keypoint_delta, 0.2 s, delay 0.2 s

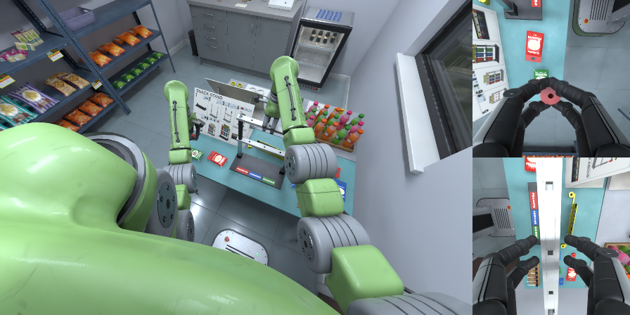R 155 541 489, 0 100 0, 39 0 92, 39, tips 19 -28 146, 18 28 146, -18 28 146, -18 -28 146. L -215 615 485, 0 100 0, -40 0 -92, 0, tips 19 1 146, 18 -6 146, -18 -7 145, -18 7 147. Base. Camera 916, 0 86 51, 100 0 0

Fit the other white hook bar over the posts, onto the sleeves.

R501480500502499509495500491t500505499i500492498m500492498r500508498 L503495505t499496498i500510495m500507497r500489495 B500500500
